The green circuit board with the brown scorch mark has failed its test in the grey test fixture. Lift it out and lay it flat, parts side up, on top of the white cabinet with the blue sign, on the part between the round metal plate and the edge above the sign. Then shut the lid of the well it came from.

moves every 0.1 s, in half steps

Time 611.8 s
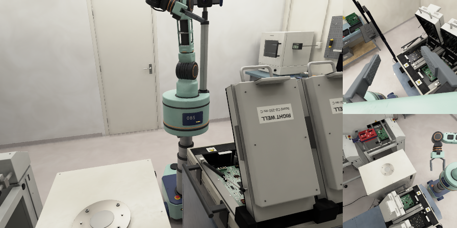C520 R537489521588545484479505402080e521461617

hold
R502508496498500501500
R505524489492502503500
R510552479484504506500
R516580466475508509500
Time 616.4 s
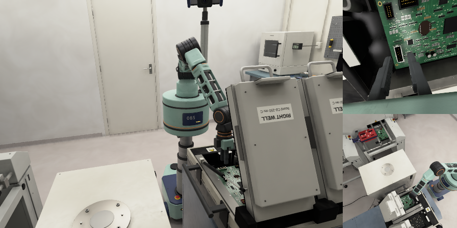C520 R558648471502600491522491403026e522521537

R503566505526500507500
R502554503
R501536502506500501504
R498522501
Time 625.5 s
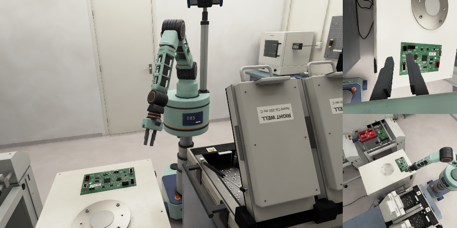C520 R471624476478586455420457458022e504497555

R584408475484480520500e673460508
R589402475483478521500e672464520
R594396476484478523500e660466535
R599394475484476523500e646470547
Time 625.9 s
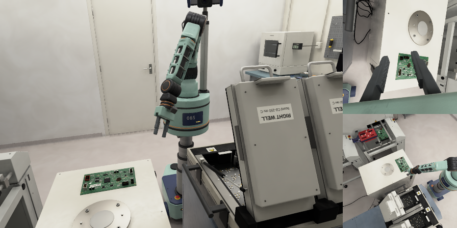C520 R485608473474579444431444453040e532490558

R605394471487476523500e629472554
R609394469487476523500e612472560
R609392469488478522500
R607394470488478522500
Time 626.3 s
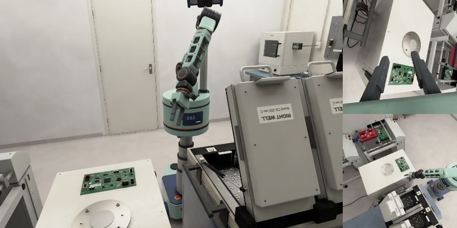C520 R503591467473571435446433449040e551485567

R607392473491478523500
R605394474493478522500
R602394473496480522500
R599396475497480521500
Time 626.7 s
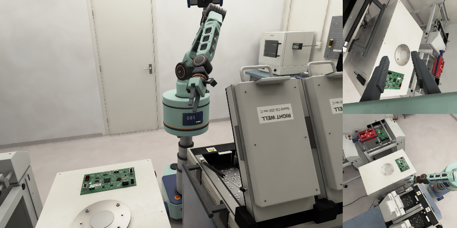C520 R520573463473565429462425446040e560480578

R602394476499480520500
R605396474501480519500
R606396475502480518500e467472534
R606396475502480518500e472478523
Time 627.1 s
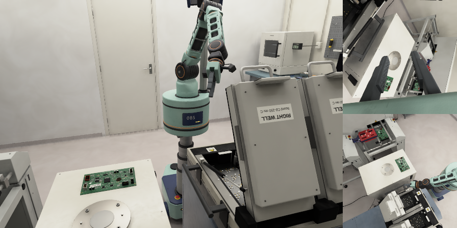C520 R537556458474562426476422442040e555475586

R607396477504480517500e478486517
R609396476505480518500
R604396476507480517500
R607400477508478516500
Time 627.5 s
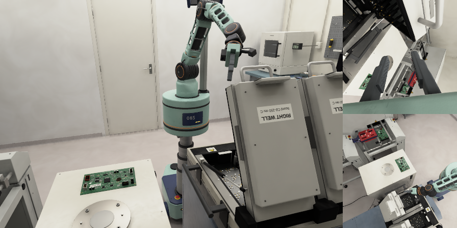C520 R555539454476562425491422438040e552473588

R605404474510478515500
R602412469513478516500
R579444453512480514500
R553486436509482513500
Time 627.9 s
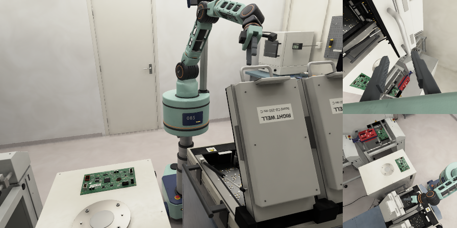C520 R571526448480565427506426433040e552476583

R520524429505486511500
R501542432503488508500e494544432
R490542445502492506500e483534442
R490538456501494504500e481528453
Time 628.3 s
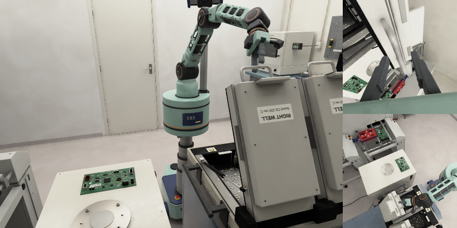C520 R572532437481566427514429431040e552483571

R492526469499496503500e489520469
R497514485
hold
R498498501
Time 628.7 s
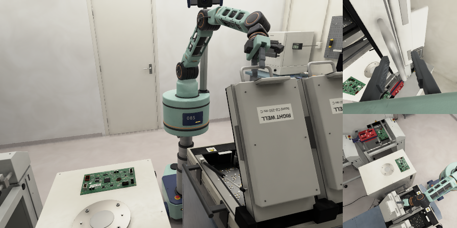C520 R571535434482566427515429432040e551486567

hold
hold
hold
hold
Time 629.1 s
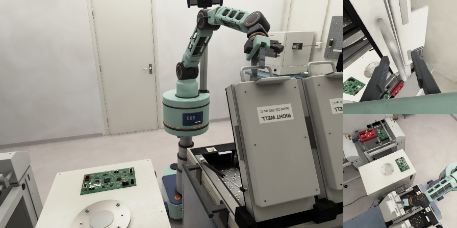C520 R571535434482566427515429432040e551486567

hold
R499496503
hold
hold
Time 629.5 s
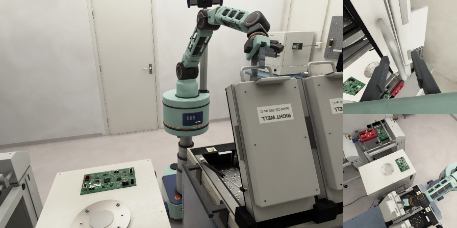C520 R571535435482566427515428432040e551486567

hold
R500500500
hold
R500500500500500500460
R500500500
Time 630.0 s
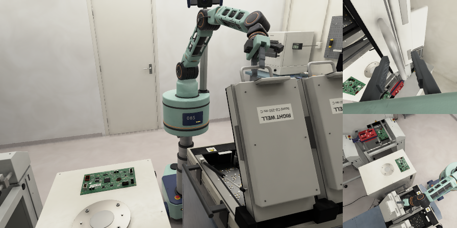C520 R571535434482566427515428432040e551486567

hold
hold
hold
hold
R499500506
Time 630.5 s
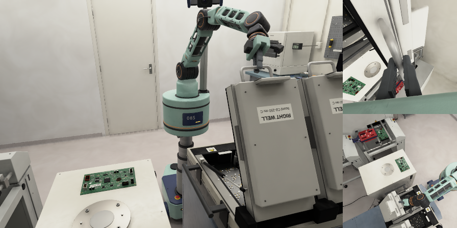C520 R571535434482566427515429432011e551486567

R496504515
R492516534501498502500
R485532560503498501500
R480548585506498501500
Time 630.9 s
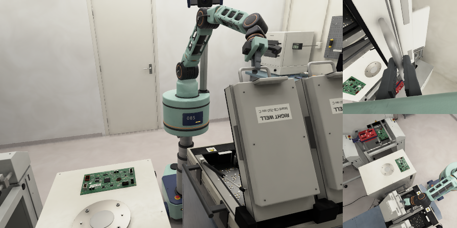C520 R570537438482566427516428432011e550483571

R476562602507500503500
R474574609508500502500
R474582609508502502500e504462567
R474588606508500502500
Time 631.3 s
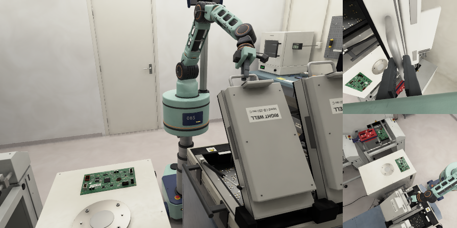C520 R567546453482567428516430431011e549475582

R475592603508500502500
R476596598507500503500
R478600594507500503500
R478604589507502503500
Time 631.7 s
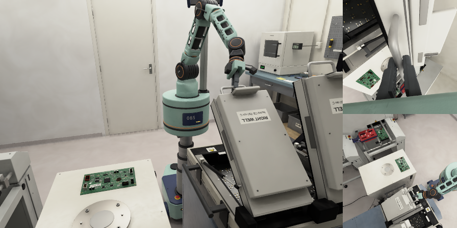C520 R563560469482569430517432428011e551471590

R479608584508500502500
R481610580508500502500
R482614574508500502500e560520501
R483614569e570528494
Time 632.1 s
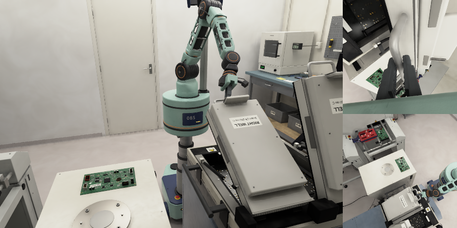C520 R559580484481572433518436426011e557472592

R485606558e556530482
R487598549e522526464
R488600544500500500500e498528443
R489608541497500499500
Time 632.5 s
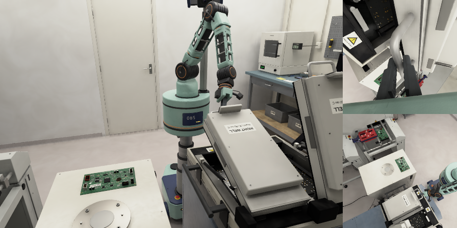C520 R557598493480572434518437425011e564477588

R490618540496500498500
R490624535496500498500
R491624530496500498500
R492624524
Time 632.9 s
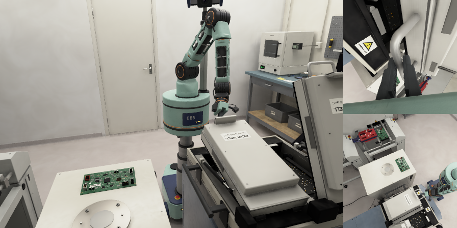C520 R556618500481571432518435426011e564486573

R495608518497500499500
R496588512497500499500
R497562507
R498544504
